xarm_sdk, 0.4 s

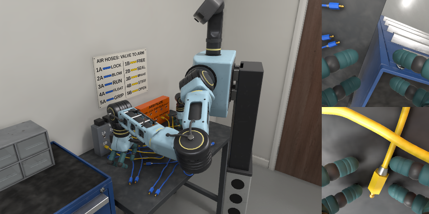R 294 -398 813, 0 0 -100, 68 -74 0, 30, tips 18 -24 109, 19 22 109, -19 23 109, -19 -23 109. L 301 372 1030, 0 0 -100, 0 100 0, 34, tips 19 25 110, 19 -25 109, -19 -25 109, -19 25 110. Base. Camera -79 995 1549, 32 -87 -37, -94 -34 -2
right.set_servo_cartesian([293.7, -398.0, 812.6, 179.9, 0.2, 42.6])
right.set_gripper_position(232)
right.move_thumb(18.5, -24.5, 108.8)
right.move_index(18.6, 22.2, 108.8)
right.move_middle(-18.6, 22.9, 108.9)
right.move_ring(-18.6, -23.3, 108.6)
left.set_servo_cartesian([300.7, 371.5, 1030.4, -180.0, 0.2, -179.9])
left.set_gripper_position(259)
left.move_thumb(18.6, 25.1, 109.6)
left.move_index(18.6, -25.1, 109.4)
left.move_middle(-18.6, -25.1, 109.4)
left.move_ring(-18.6, 25.1, 109.5)
base.move(0.0, 0.0, 0.0)

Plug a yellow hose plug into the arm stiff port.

right.set_servo_cartesian([296.8, -396.2, 808.3, 179.9, 0.3, 32.6])
right.set_gripper_position(257)
right.move_thumb(18.5, -25.0, 110.8)
right.move_index(18.6, 24.7, 109.8)
right.move_middle(-18.6, 24.9, 109.4)
right.move_ring(-18.6, -23.2, 108.7)
left.set_servo_cartesian([302.0, 370.8, 1030.4, -180.1, 0.1, -180.0])
left.set_gripper_position(263)
left.move_thumb(18.6, 25.6, 109.5)
left.move_index(18.6, -25.5, 109.5)
left.move_middle(-18.6, -25.8, 109.8)
left.move_ring(-18.6, 25.7, 109.8)
base.move(0.1, -0.1, 0.0)
